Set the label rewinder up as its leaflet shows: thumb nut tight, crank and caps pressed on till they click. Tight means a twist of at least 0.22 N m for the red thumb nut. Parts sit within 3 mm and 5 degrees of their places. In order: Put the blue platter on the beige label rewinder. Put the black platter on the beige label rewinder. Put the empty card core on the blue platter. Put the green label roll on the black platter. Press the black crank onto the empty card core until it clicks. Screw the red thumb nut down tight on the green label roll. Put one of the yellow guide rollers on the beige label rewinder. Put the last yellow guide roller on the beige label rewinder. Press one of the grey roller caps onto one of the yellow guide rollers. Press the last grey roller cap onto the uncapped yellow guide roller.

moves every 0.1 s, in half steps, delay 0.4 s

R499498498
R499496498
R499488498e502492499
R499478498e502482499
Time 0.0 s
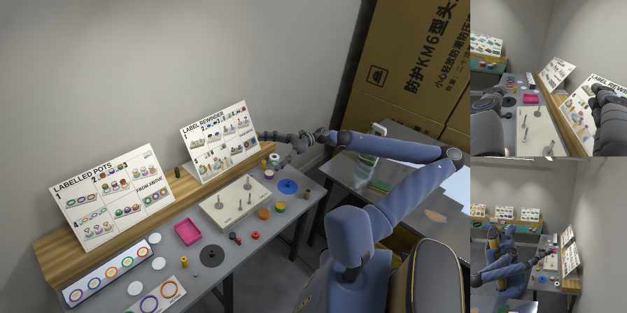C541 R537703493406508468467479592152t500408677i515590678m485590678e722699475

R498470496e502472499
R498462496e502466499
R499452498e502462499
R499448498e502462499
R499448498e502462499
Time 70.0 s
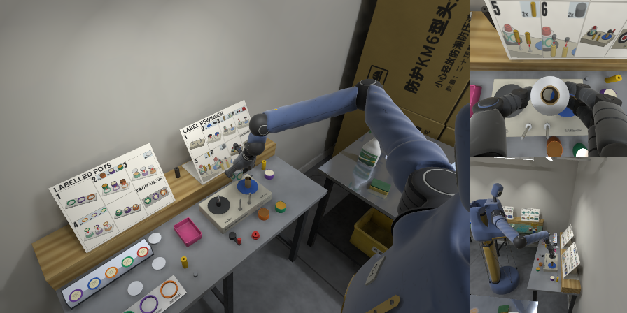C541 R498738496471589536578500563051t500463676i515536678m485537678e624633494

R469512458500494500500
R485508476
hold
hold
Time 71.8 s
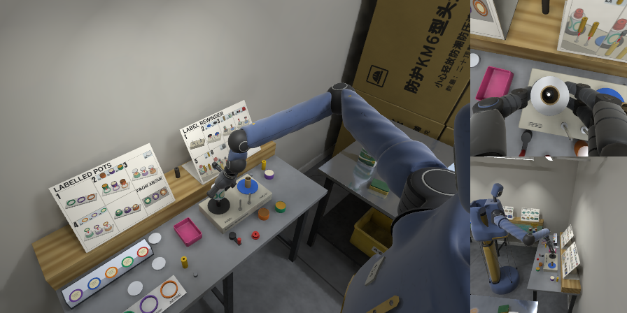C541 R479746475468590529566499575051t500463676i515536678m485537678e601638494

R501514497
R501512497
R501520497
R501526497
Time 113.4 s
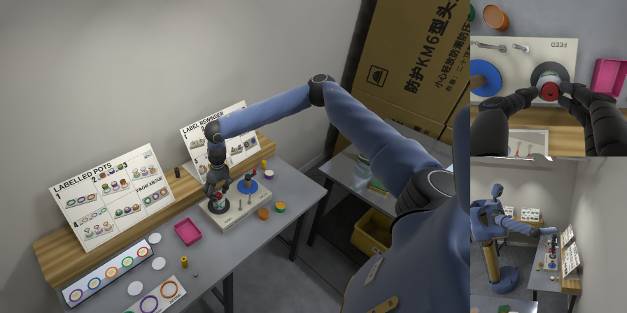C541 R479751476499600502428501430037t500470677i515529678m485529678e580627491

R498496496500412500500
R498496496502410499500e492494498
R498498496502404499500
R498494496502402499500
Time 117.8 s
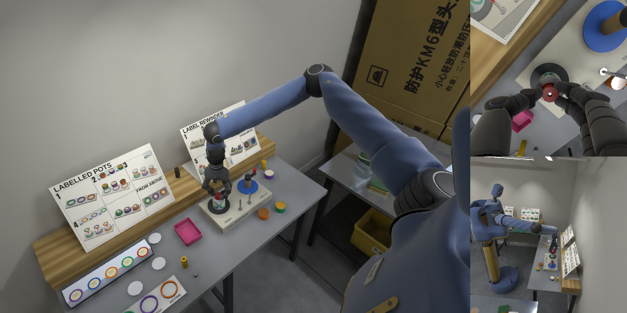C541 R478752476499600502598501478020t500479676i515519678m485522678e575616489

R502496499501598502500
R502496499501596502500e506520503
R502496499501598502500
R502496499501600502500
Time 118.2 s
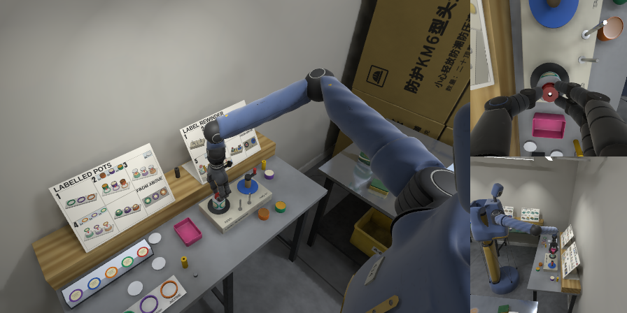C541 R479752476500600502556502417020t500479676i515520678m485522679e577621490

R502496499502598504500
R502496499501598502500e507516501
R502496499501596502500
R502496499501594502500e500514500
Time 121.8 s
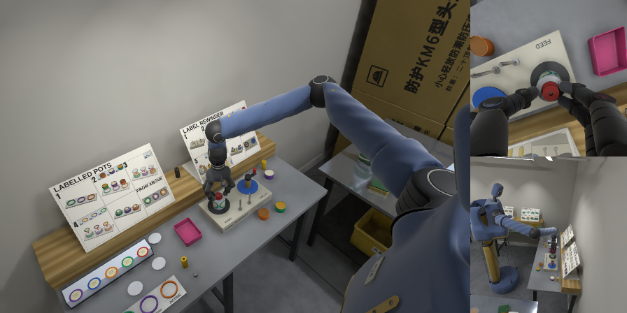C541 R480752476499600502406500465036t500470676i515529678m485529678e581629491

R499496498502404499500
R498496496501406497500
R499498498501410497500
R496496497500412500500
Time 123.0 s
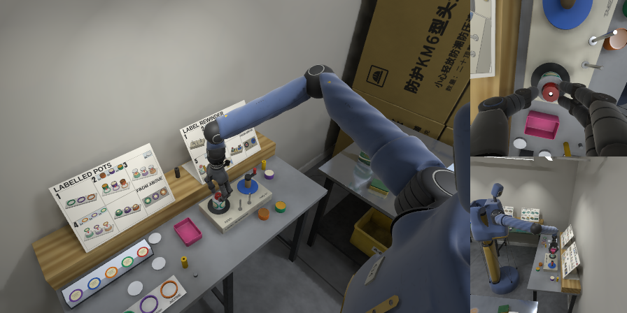C541 R478752476499600502581502441036t500470676i515529678m485529678e576617489

R502496495500402500500
R502498495499402498500e485480492
R502496495501402497500
R502496495502400499500
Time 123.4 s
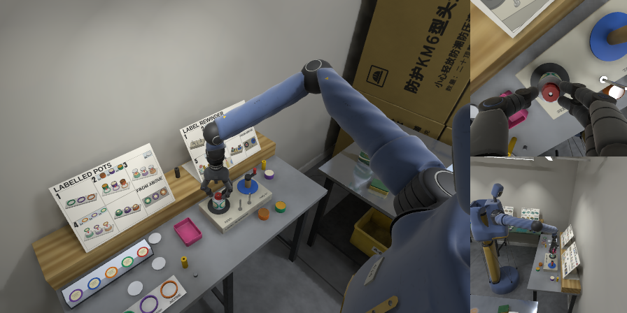C541 R478752476499600503599500511036t500470676i515529678m485529678e573612488

R502496495502402499500e484474491
R503496496502402499500
R502496495501404497500
R504496495499428498500
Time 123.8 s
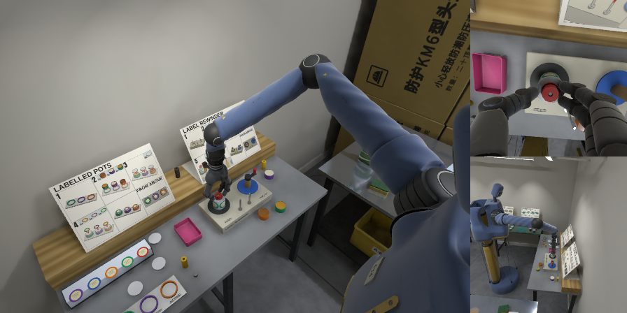C541 R478752475499600502572499569036t500470676i515529678m485529678e570606486

R503496496500468500500
R504498498
R501498497500500500500
hold
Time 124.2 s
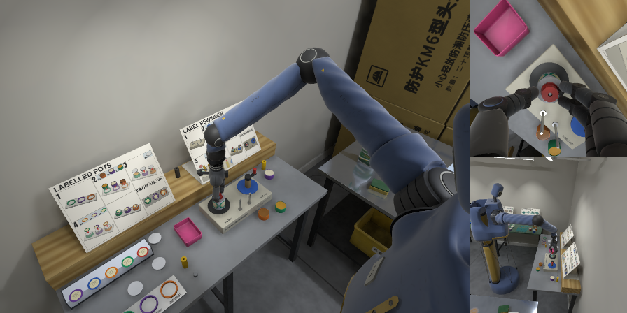C541 R479752475499600502500498600036t500470676i515529678m485529678e566600484

Ri500499500
R501496497t500505500i500495500m500496500
Re502514504
R501496497500502500500i500495500m500496500e508520507
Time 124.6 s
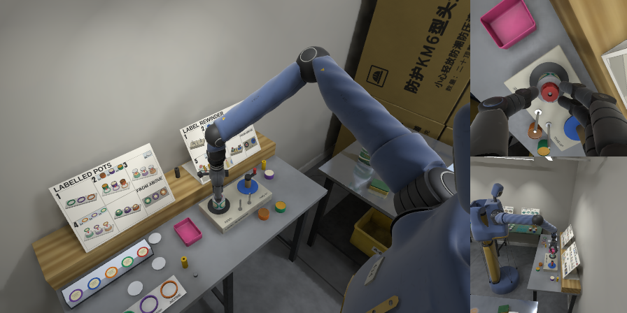C541 R479752475499600502492498600036t500470676i515529678m485529678e566599484

Rt500504500i500495500m500496500e509528509
R501496497500502500500t500504500i500495500m500496500
R501496497500504500500t500504500i500495500m500496500e508524507
R501496497502508499500t500501500i500499500m500501500e508528507
R501498497500514500500t500504498i500497498m500497499e508528507
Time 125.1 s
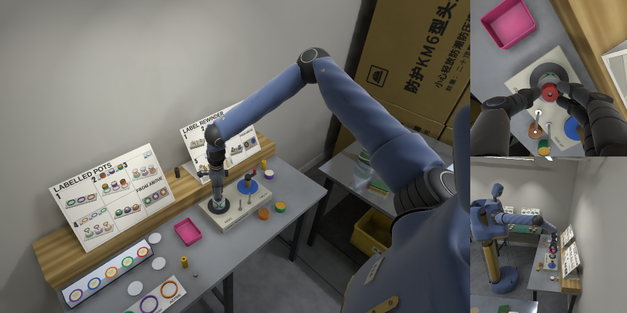C541 R479752475499600502493498600028t500475676i515524678m485525678e567601485

R501498497501538502500t500508497i500494497m500494498
R499498498501572502500i500494498
R500496500498592501500t500508497m500493498
R500496500499598503500t500509497i500493498m500493498
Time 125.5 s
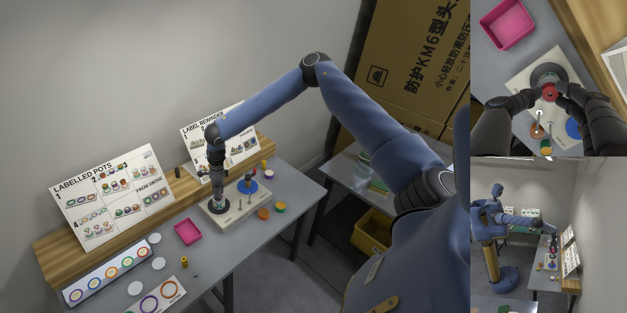C541 R479752475499600502496498600022t500477677i515521679m485523678e570605486

R500496500501598502500t500510497i500492498m500492498
R500496500500598500500e507526505
R500496500498600501500t500510496
R502496499499598503500
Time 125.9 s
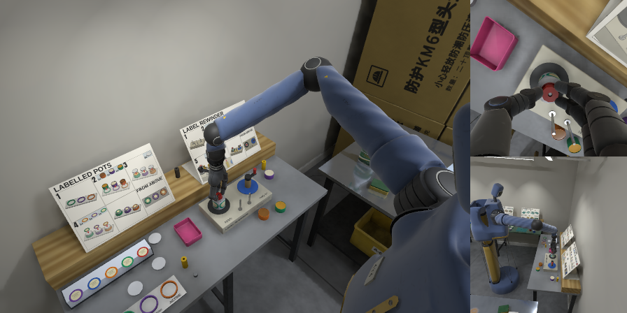C541 R478752475499600502542499591020t500479676i515520678m485523678e572611488

R502496499501596502500e509522504
R502496499501598502500
R502496499501598502500
R500496500499594503500e503514501
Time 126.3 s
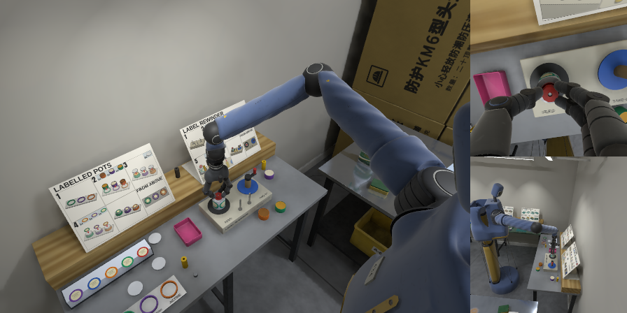C541 R478752476499600502593500538020t500479676i515519678m485522678e575616489

R502496499499590503500e500502500
R502496499499588503500
R502498499499592503500
R502496499501596502500
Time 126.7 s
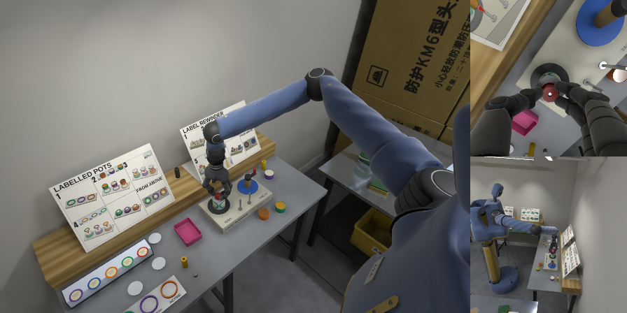C541 R478752476499600503594502466020t500479676i515519678m485522678e577621490

R502496499501598502500e505522502
R502498499499600503500
R502496499499598503500e508520502
R502496499501598502500
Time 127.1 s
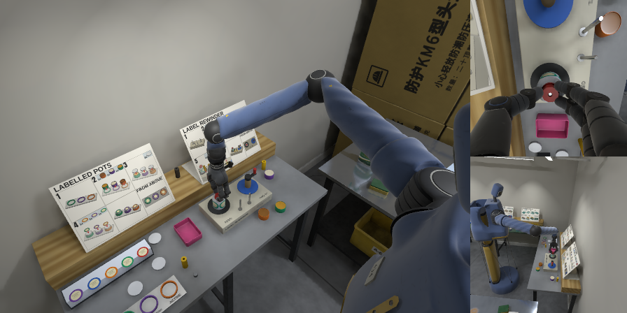C541 R479752476499600502551502414020t500479676i515520678m485522678e578623490

R501496497501598502500
R501496497501598502500e507518501
R502496499501598502500
R502496499501596502500
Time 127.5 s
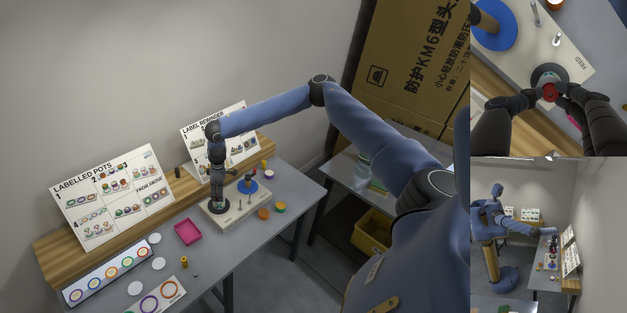C541 R480752476499600501480501402020t500479676i515520678m485522678e580628491

R500496500501594502500t500509497i500491497m500491497e497516499
R502498499501594502500
R499498498501594502500
R502496499500594500500e499518498
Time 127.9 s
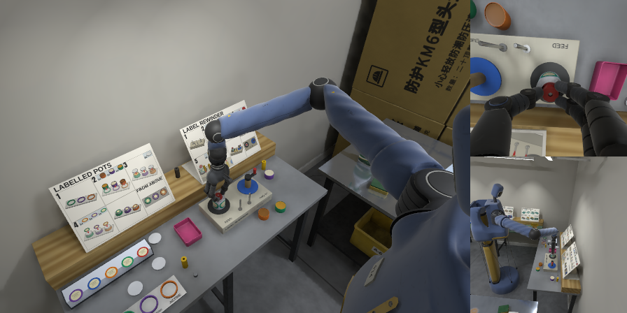C541 R480752475499600502419500441020t500479676i515520678m485522678e582632491

R502496499500594500500
R500498500501592502500e502516499
R502498499501594502500
R502496499500586500500
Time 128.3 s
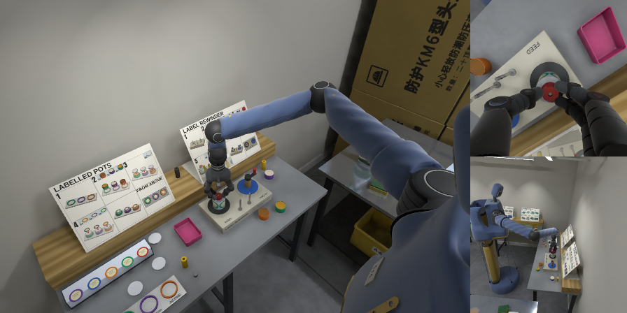C541 R480752475499600502400499508020t500479676i515520678m485522678e583635491

R503498501500550500500e497504499
hold
R504496500
R504496500500500500500
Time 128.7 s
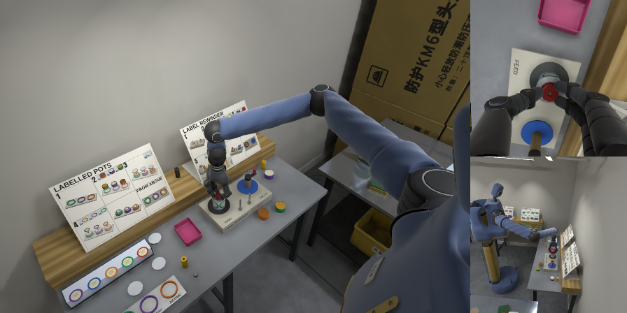C541 R479752474499600502430498571020t500479676i515520678m485522678e583638491

hold
Rt500507498i500494498m500495498
R504498500502496499500t500502499i500498499m500498499
R504498500502494499500t500499500i500501500m500501500e493488499
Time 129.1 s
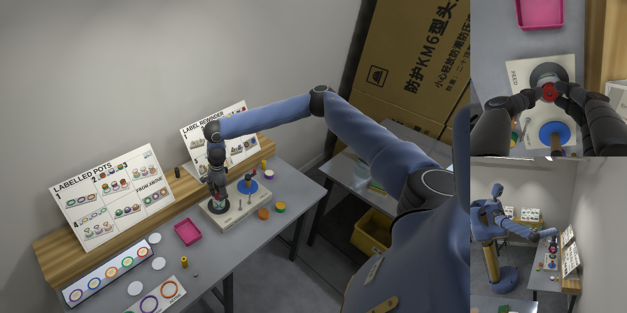C541 R479752474499600502447498585020t500478676i515519678m485521678e583638491

R504496500502494499500t500498500i500502500m500502500e496480500
R504496500500494500500t500497500i500504500m500504500e496486500
R504498498500488500500t500496500i500505500m500505500e500494500
R501498497500478500500t500495500i500507499
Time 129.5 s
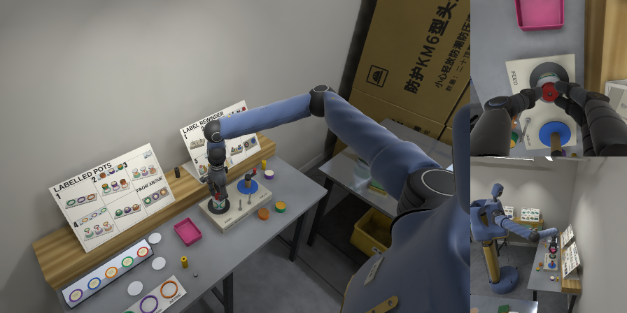C541 R479752474499600502447498585020t500478676i515519678m485522678e583638491

R501496497502448499500
R502496499502420499500i500503500e496488500
R502496499501406497500t500499500m500501500
R502496499501406497500
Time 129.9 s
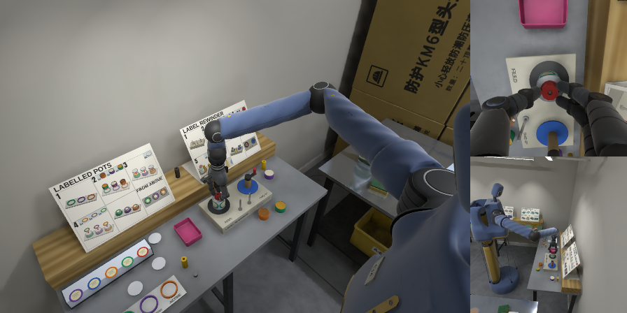C541 R480752475499600502442498582028t500474676i515524678m485526678e582635491

R502496499500408500500i500499500e496484500
R502496499500406500500
R502496499501406497500
R500496500501406497500
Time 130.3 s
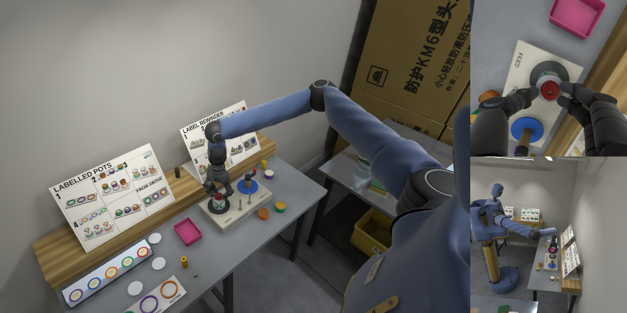C541 R480752475499600502409498541036t500471676i515529678m485528678e582632491

R497496499502406499500e490484498
R500498500502404499500
R500496500502404499500
R499496498501402497500e487482498
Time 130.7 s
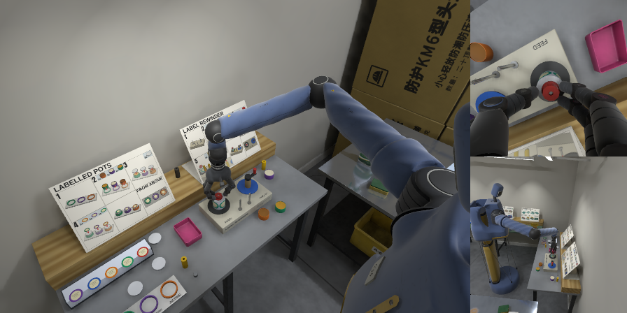C541 R480752476499600502404500472036t500470676i515529678m485528678e581629491

R499496498501402497500
R497494499502404499500
R498498496500410500500
R498496496502412499500
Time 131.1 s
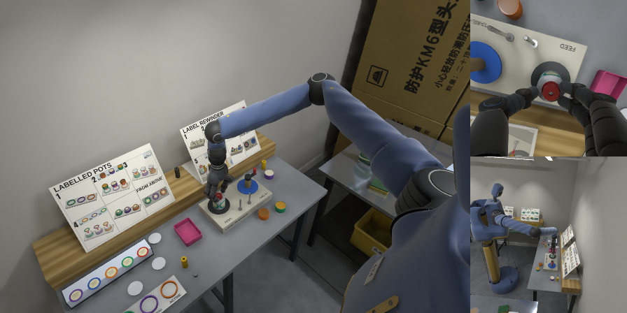C541 R479752476499600502446501416036t500470676i515529678m485528678e580625491

R498496496502410499500
R497496495501404497500
R500498496501402497500
R498496496502402499500e486478494
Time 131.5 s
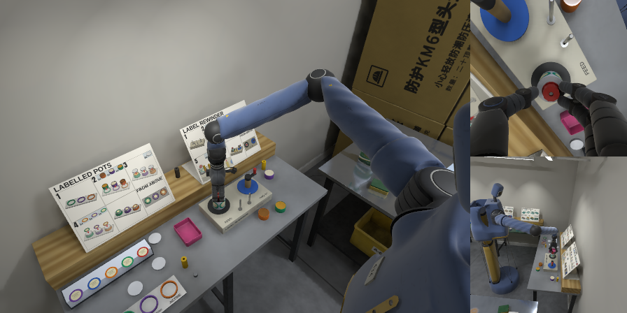C541 R479752476499600502515502401036t500470676i515529678m485528678e578622490

R500496496502404499500
R499494494502404499500
R501496493501402497500
R499496494499402498500e483480493
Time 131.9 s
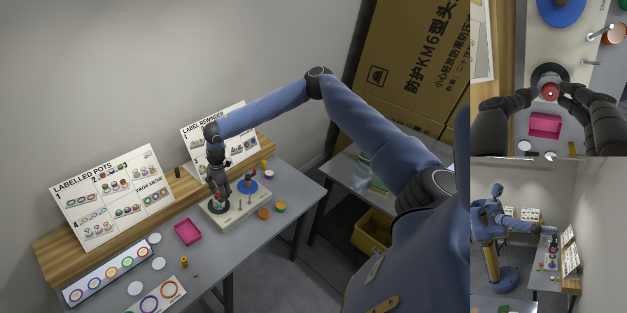C541 R478752476499600502576502435036t500470676i515529678m485528678e576619489

R500496496499402498500
R502496495502402499500
R503498494502402499500e485478492
R502496495502402499500
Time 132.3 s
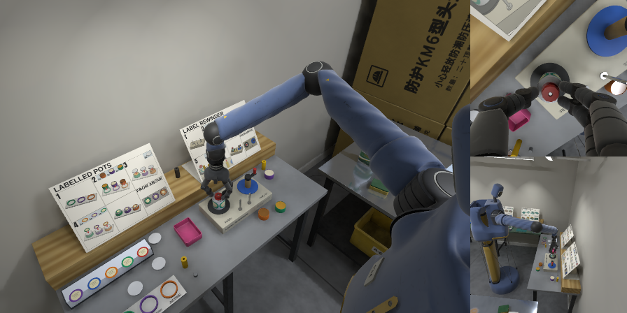C541 R478752476499600503600501503036t500470676i515529678m485528678e573613488

R503494496502406499500
R503498496499438498500
R503498496499474498500
R501496497
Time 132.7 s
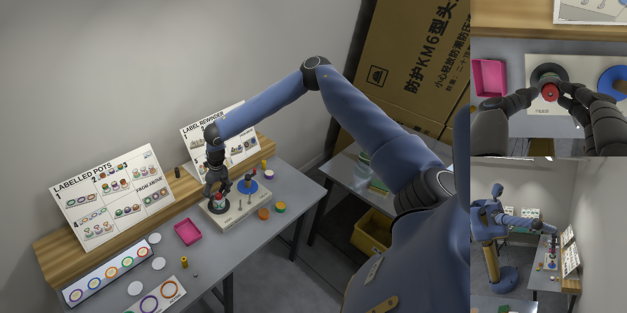C541 R478752475499600502571499570036t500470676i515529678m485528678e570608487

hold
Rt500502500i500498500m500498500
Rt500505500i500495500m500496500
R501496497501502502500e504512503
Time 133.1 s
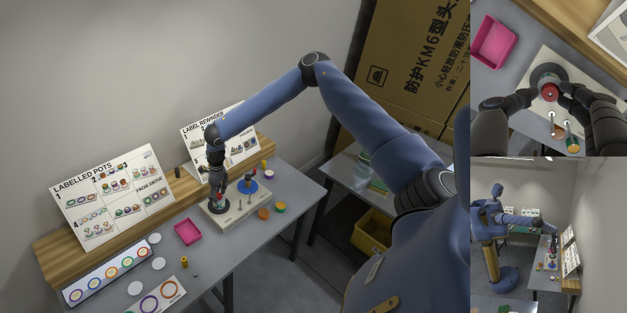C541 R479752475499600502531498595036t500470676i515529678m485528678e568604486

Rt500505500i500495500m500496500e507520505
R501498497500502500500t500505500i500495500m500496500e508526507
R501498497500504500500t500505500i500495500m500501500e506526506
R501498497500504500500t500499500i500495500m500501500e508528507
R501496497500510500500t500502499i500499499m500498499e507526505
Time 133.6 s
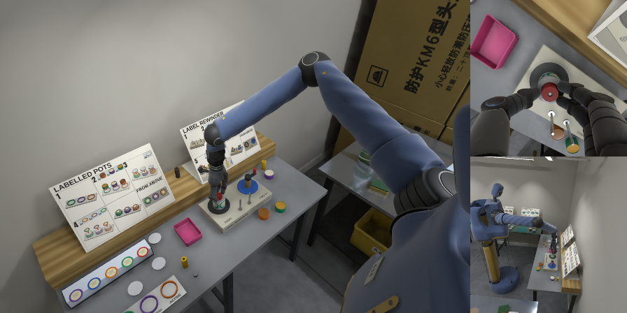C541 R479752475499600502532498595028t500474676i515525678m485525678e569604486

R501498497500518500500t500512495i500492497m500490497e507526505
R501498497500544500500t500518493i500489495m500487496
R502496499500576500500i500488496m500487497
R502496499501594502500t500518493i500486495m500486496
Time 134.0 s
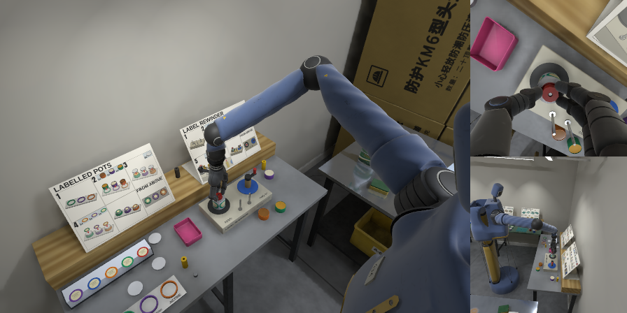C541 R478752475499600502534498594023t500477677i515520678m485525678e571609487

R502496499499596503500t500520492i500484494m500485495
R502496499499598503500t500523490i500482493m500482494e509526504
R502496499499598503500t500524489i500481492m500482493
R502496499499594503500
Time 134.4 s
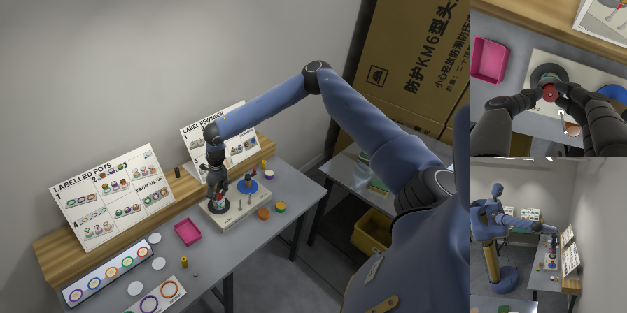C541 R478752475499600502563499577019t500479676i515520678m485523677e573614488

R502496499498590501500e506520503
R502496499499586503500e503508501
R501496497499590503500
R502496499499596503500e508520502
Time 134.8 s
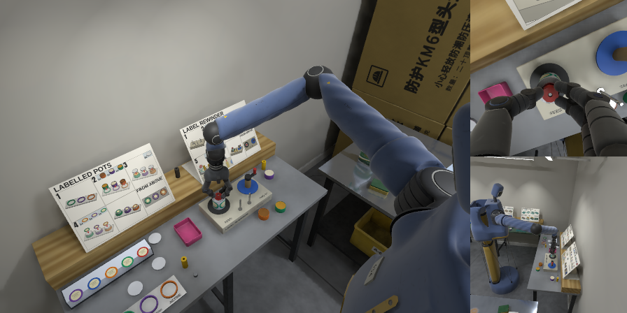C541 R478752476499600503599500515019t500480676i515519678m485522678e576619490

R502496499499598503500
R502496499502598504500
R502496499502598504500e509522504
R501496497502596504500
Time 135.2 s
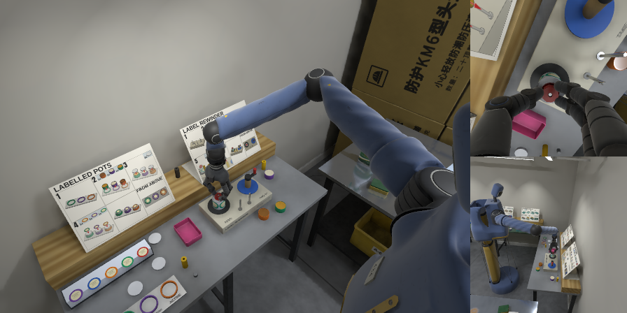C541 R479752476500600502587501450019t500480676i515519678m485522678e577622490

R501496497502598504500
R502496499502598504500e508522502
R502498499502596504500
R500498500502596504500e507520501
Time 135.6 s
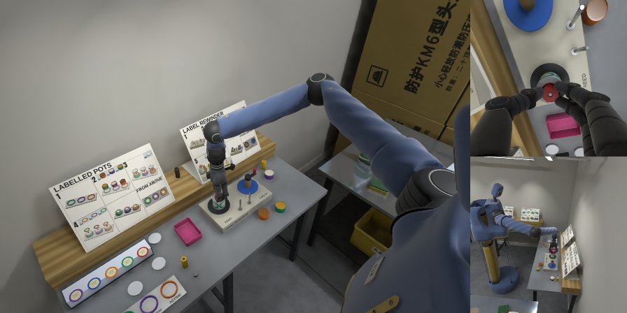C541 R479752476500600502539502408019t500480676i515519678m485522678e579626490

R500496500501598502500
R499498498501598502500e504516500
R499498498504600503500
R500496500503598501500
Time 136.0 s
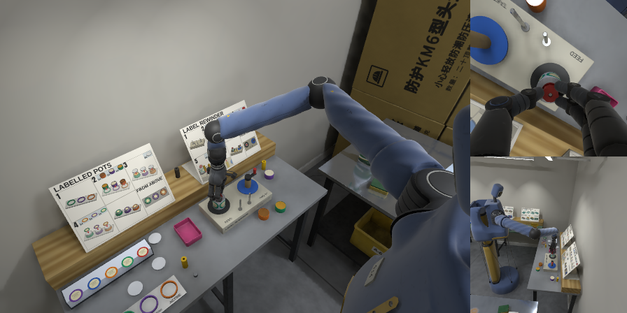C541 R480752476500600502459501409019t500480676i515520678m485523678e581630491

R500496500501594502500e493498499
R498496501503588501500e490484498
R499496503503578501500
R500496504503566501500i500483493m500480492
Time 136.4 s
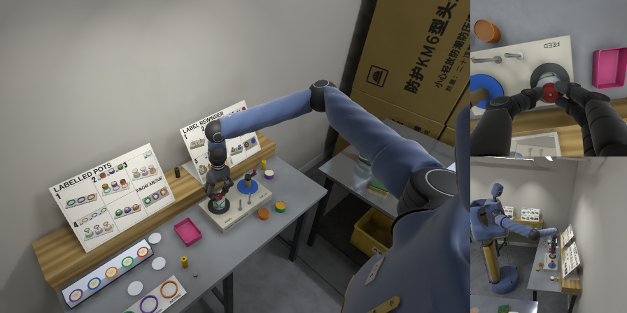C541 R480752475499600501408500461019t500480676i515520677m485523678e582634491

R503496505503548501500e500506500
R504496507502526499500
hold
hold
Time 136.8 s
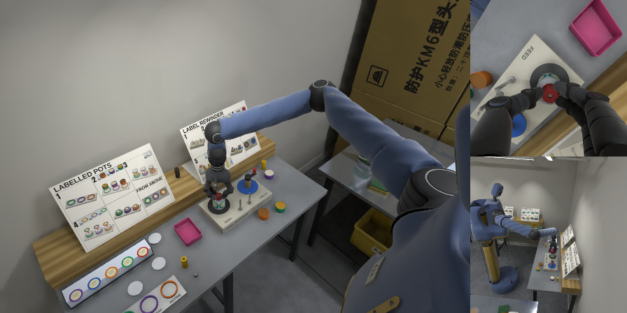C541 R479752474499600501403499523018t500480676i515518677m485523678e582633491

R505496509502528499500
R505496509502552499500
R507494510502538499500
R510494510504516498500
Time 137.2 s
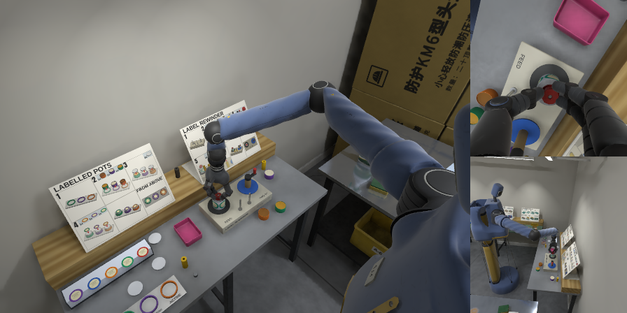C541 R479752473499600501410498543017t500480676i515515677m485524678e582634491

R510494510
hold
Rt500517493i500492496m500483495
Rt500506498i500497499m500494499
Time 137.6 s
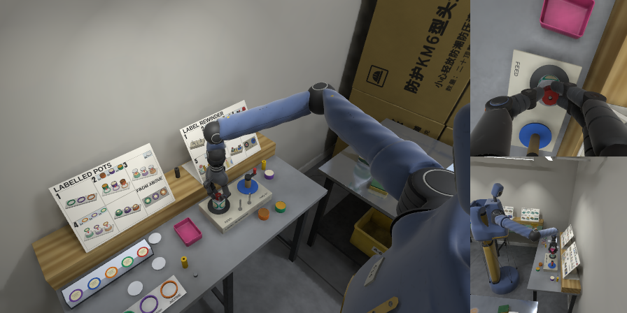C541 R478753473499600501422498563016t500481675i515512676m485525678e582636491

Rt500499500i500501500m500501500
Rt500498500i500502500m500502500
Rt500497500i500504500m500502500
Rt500496500i500506500m500503500
Rt500488501i500520501m500511500
Ri500524501m500509500
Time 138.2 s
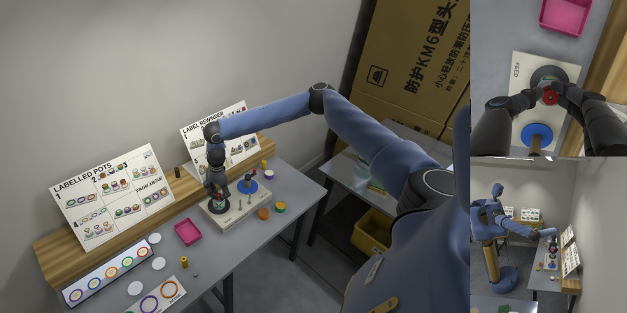C541 R478753473499600501423498564018t500479676i515512677m485527678e582636491

Ri500528502m500504500
Rt500497500i500515501m500498500
R497496495501492502500t500498500i500501501m500497500
R497496495502460499500i500495501e497494499
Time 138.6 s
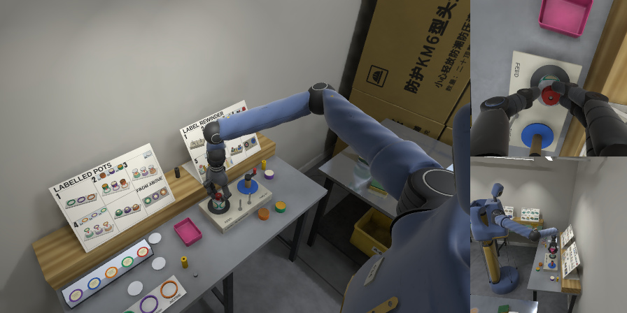C541 R479753474499600501423499564034t500471676i515520676m485534678e582636491

R501496497502426499500i500494500
R502496499501410497500e493484499
R504496500501406497500
R502496499502406499500
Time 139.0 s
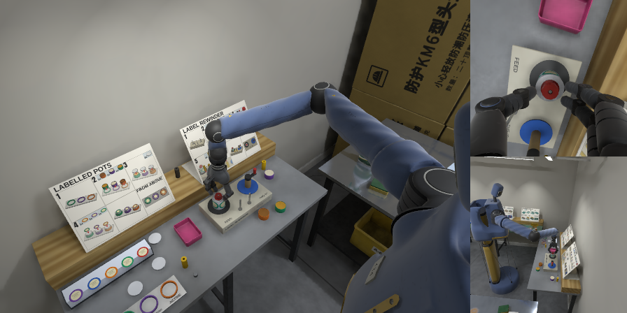C541 R480752475499600502420498560048t500466677i515538678m485534678e583635491

R500496500500406500500e493482499
R500498500501408497500
R500496500501406497500
R499498498502406499500
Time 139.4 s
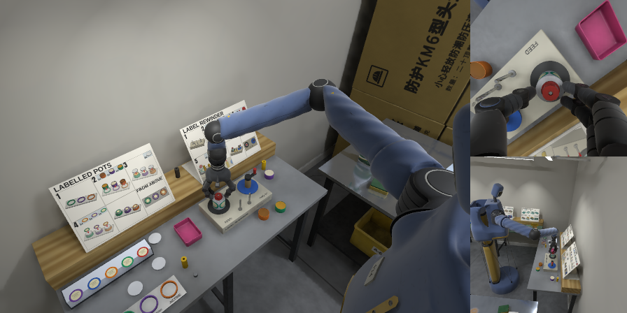C541 R480752475499600502400499496046t500465677i515534678m485534678e581632491

R500496500502406499500e493486499
R500496500501402497500
R497494499501402497500e487484498
R498496496500402500500
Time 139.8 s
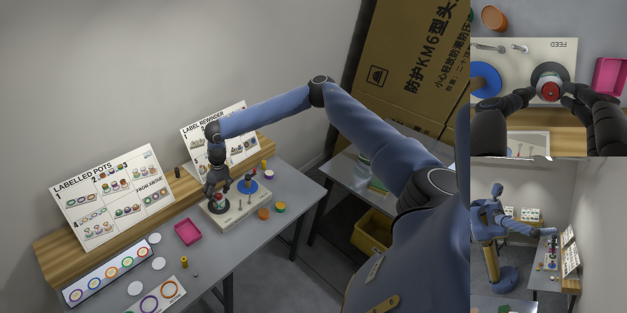C541 R479752476499600502427501432046t500465677i515534678m485534678e580628491

R498496496500402500500e492480498
R499496498502402499500
R496494497502402499500
R499498494501402497500e484482495
